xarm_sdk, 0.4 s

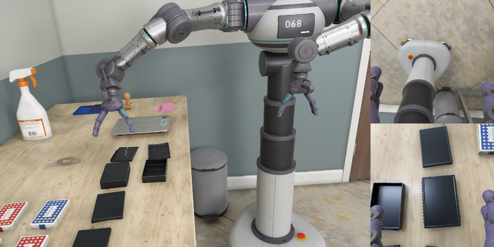R 313 -547 136, 56 4 -83, 7 -100 0, 83, tips 0 -50 96, 8 49 97, -8 49 97. L 273 -40 137, 0 0 -100, 0 -100 0, 83, tips 0 50 96, 8 -49 97, -8 -49 97. Camera 1032 -346 430, -93 -1 -37, 2 100 -7
right.set_servo_cartesian([312.5, -547.2, 136.2, -179.8, -34.3, 4.0])
right.set_gripper_position(850)
right.move_thumb(0.0, -49.9, 96.1)
right.move_index(7.6, 49.0, 96.9)
right.move_middle(-7.6, 49.0, 96.9)
left.set_servo_cartesian([272.8, -39.9, 137.0, -179.9, 0.0, 0.0])
left.set_gripper_position(850)
left.move_thumb(0.0, 50.0, 96.0)
left.move_index(7.6, -49.3, 96.7)
left.move_middle(-7.6, -49.3, 96.7)

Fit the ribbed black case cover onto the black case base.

right.set_servo_cartesian([312.8, -547.0, 93.1, -179.7, -34.3, 3.9])
left.set_servo_cartesian([273.2, -40.4, 93.1, -180.0, 0.0, 0.0])
